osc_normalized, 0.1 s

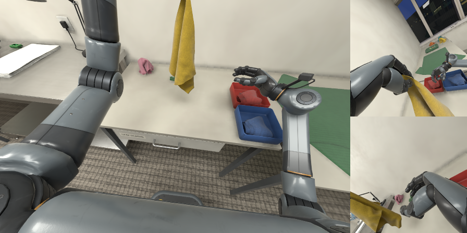R 578 -203 1037, 16 98 -8, 99 -16 -1, 38, tips 17 20 124, 26 74 125, 6 74 125, -13 40 67. L 594 24 1277, 7 -42 -90, -34 84 -42, 0, tips 17 -46 121, 24 -56 125, 6 -56 124, -13 -51 121. Base. Head 6 52. Camera 125 8 1316, 61 6 -79, 10 -99 0

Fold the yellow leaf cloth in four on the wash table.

[0.000, 0.000, 0.000, 0.000, 0.000, 0.000, 0.22, 0.000, 0.000, 0.000, 0.000, 0.000, 0.000, 0.000, 0.000, 0.000, 0.000, 0.000, 0.000, 0.001, 0.000, 0.004, 0.002, -0.001, -0.003, 1.00, 0.000, 0.000, 0.000, 0.000, 0.000, 0.000, 0.000, 0.000, 0.000, 0.000, 0.000, 0.000, 0.000, 0.000, 0.000, 0.000, 0.000]
